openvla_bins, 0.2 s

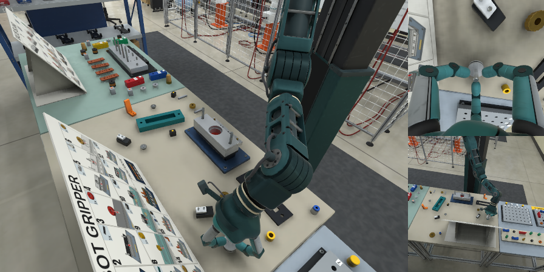R 62 238 516, -4 73 68, 95 -19 25, 26, tips 0 -21 136, 18 11 136, -18 11 136. Base. Camera 551, 4 -73 -68

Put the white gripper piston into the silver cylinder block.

128 128 128 128 127 127 43 128 129 128 128 128 128 129 128 128 128 128 128
